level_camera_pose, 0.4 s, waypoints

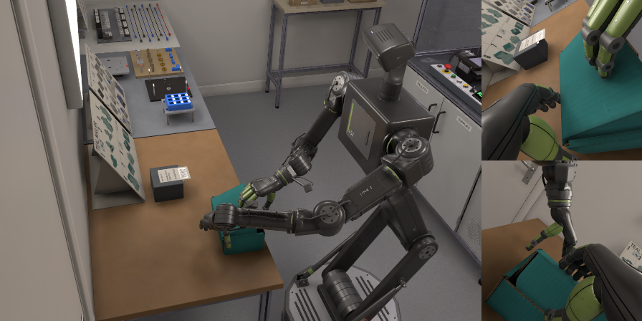R 89 1167 1280, -37 91 -18, -82 -41 -40, 65, tips 14 8 124, 21 88 125, 4 86 125, -13 82 122, -27 85 110. L -19 1212 1207, 12 99 7, 50 1 -87, 91, tips 15 6 124, 23 -98 126, 4 -100 125, -13 -101 122, -28 -101 104. Base. Camera 1278, 2 60 80, 100 -4 0
R522792570463591482418459460065t500500500i500500500m500500500r500500500l500500500 L495803552512599507550501413091t500500500i500500500m500500500r500500500l500500500 B500500500

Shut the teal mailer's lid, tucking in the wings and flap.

R523792570463591482418459460058t501503500i501495500m500499500l500499500 L495803552511599507550501413091i498499500
